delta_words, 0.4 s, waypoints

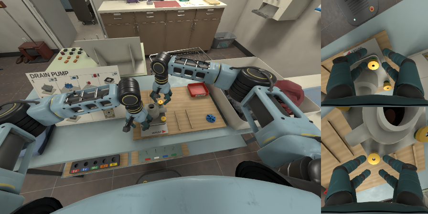R 5 464 382, 0 100 0, -95 0 30, 35, tips 19 -25 131, 19 26 131, -19 18 129, -19 -17 129. L -95 465 230, 1 100 0, -95 1 31, 32, tips 19 25 131, 19 -24 131, -19 -26 131, -19 26 131. Base. Head -9 54. Camera 583, 0 82 58, 100 0 0

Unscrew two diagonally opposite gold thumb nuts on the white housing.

R right 13 near 15 cw 62 close 1t500499500i500500500m500507502r500493502 L left 12 up 1 away 13 cw 62 open 2t500500500i500499500m500501500r500500500 B500500500
